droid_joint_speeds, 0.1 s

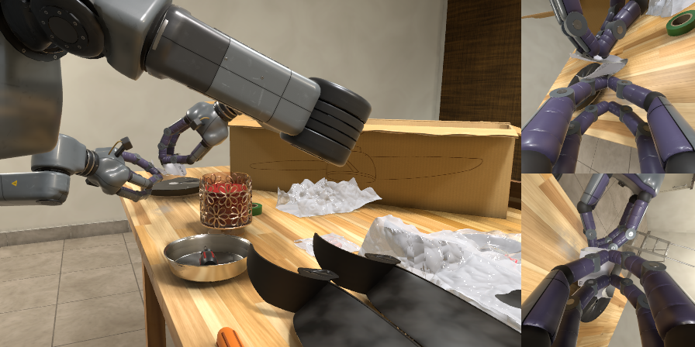R joints 41 55 -51 102 -69 68 112, 533 -31 142, -9 78 -62, -8 61 79, 0, tips 22 -6 176, 22 7 177, -22 9 178, -22 -7 177. L joints -2 41 -63 131 -48 -62 124, 499 10 78, 91 -19 -37, -39 -70 -60, 0, tips 22 7 176, 22 -8 177, -22 -5 177, -22 8 177. Torso joints 541. Camera -379 -660 296, 91 38 -18, 39 -92 0

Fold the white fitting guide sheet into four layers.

[0.00, 0.00, 0.00, 0.00, 0.00, 0.00, 0.00, 1.00, 0.000, 0.000, 0.000, 0.000, 0.000, 0.000, 0.000, 0.000, 0.000, 0.000, 0.000, 0.000, 0.00, 0.00, 0.00, 0.00, 0.00, 0.00, 0.00, 1.00, 0.000, 0.000, 0.000, 0.000, 0.000, 0.000, 0.000, 0.000, 0.000, 0.000, 0.000, 0.000, 0.000]
